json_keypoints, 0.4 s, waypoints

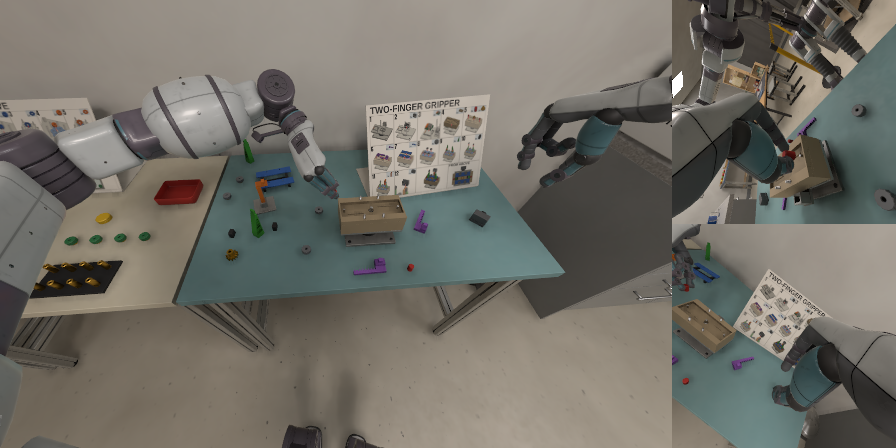R 613 -296 301, 0 0 -100, 90 43 0, 16, tips 21 33 154, 23 84 155, 9 54 93. L 635 105 163, 13 -52 -84, 90 42 -12, 2, tips 22 -42 153, 24 -73 154, 9 -56 79. Base. Head 11 51. Camera 201 15 560, 62 12 -77, 18 -98 0
{"right": {"points": [612.5, -295.3, 421.1, 596.6, -303.5, 301.1, 629.0, -288.1, 301.1], "thumb": [21.0, 32.8, 153.5], "index": [22.9, 83.9, 155.3], "middle": [8.9, 54.2, 92.6]}, "left": {"points": [619.6, 167.5, 264.0, 644.6, 109.2, 161.5, 625.2, 100.2, 164.2], "thumb": [21.7, -42.3, 152.5], "index": [24.1, -72.7, 154.5], "middle": [8.7, -55.8, 78.8]}, "base": [0.0, 0.0, 0.000], "head": [0.185, 0.885]}

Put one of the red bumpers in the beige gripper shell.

{"right": {"points": [614.1, -296.1, 420.4, 598.1, -304.1, 300.4, 630.3, -288.8, 300.4], "thumb": [21.1, 32.8, 153.6], "index": [22.9, 83.3, 154.6], "middle": [8.8, 54.5, 92.1]}, "left": {"points": [625.8, 145.5, 233.1, 635.4, 79.2, 133.0, 616.4, 73.9, 136.7], "thumb": [22.4, -50.2, 150.7], "index": [25.8, -65.4, 152.4], "middle": [8.6, -55.0, 78.8]}, "base": [0.2, 0.0, 0.000], "head": [0.180, 0.883]}
